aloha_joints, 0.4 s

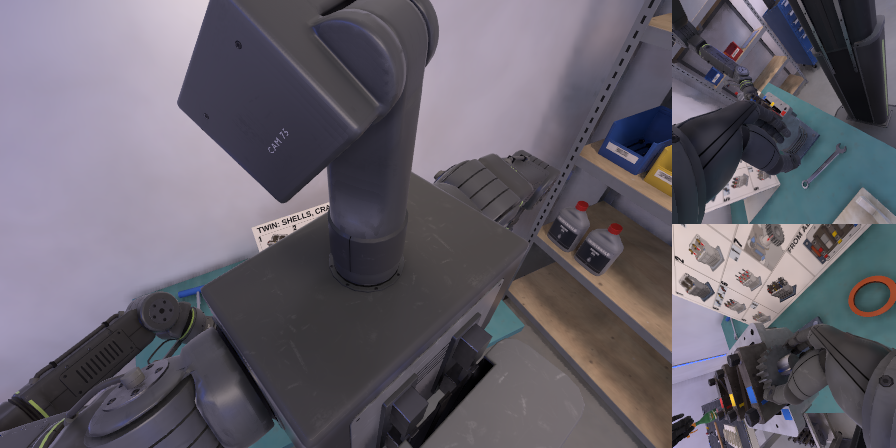R joints 18 69 -101 102 64 35 111, 247 -207 173, 27 96 1, 55 -15 -82, 54, tips 12 8 104, 18 75 105, 3 76 105, -11 69 102, -23 70 91. L joints 51 55 -84 118 94 -59 -70, 305 119 263, -1 -2 -100, 51 86 -2, 27, tips 13 -19 105, 18 -59 105, 3 -59 106, -10 -59 102, -24 -61 92. Torso joints 937. Base. Camera -97 145 976, 56 -42 -72, -64 -77 -4
[0.894, 0.964, -1.473, 2.065, 1.645, -1.031, -1.213, 0.33, 0.013, -0.019, 0.105, 0.018, -0.059, 0.105, 0.003, -0.059, 0.106, -0.010, -0.059, 0.102, -0.024, -0.061, 0.092, 0.313, 1.208, -1.759, 1.773, 1.123, 0.617, 1.937, 0.68, 0.012, 0.008, 0.104, 0.018, 0.075, 0.105, 0.003, 0.076, 0.105, -0.011, 0.069, 0.102, -0.023, 0.070, 0.091, 0.937, 0.000, 0.000, 0.000]

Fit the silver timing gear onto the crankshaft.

[0.894, 0.964, -1.473, 2.064, 1.645, -1.031, -1.215, 0.33, 0.013, -0.019, 0.105, 0.018, -0.059, 0.105, 0.003, -0.059, 0.106, -0.010, -0.059, 0.102, -0.023, -0.061, 0.092, 0.315, 1.208, -1.760, 1.772, 1.119, 0.618, 1.941, 0.73, 0.012, 0.006, 0.104, 0.018, 0.078, 0.106, 0.002, 0.077, 0.105, -0.011, 0.072, 0.102, -0.023, 0.073, 0.091, 0.937, 0.000, 0.000, 0.000]
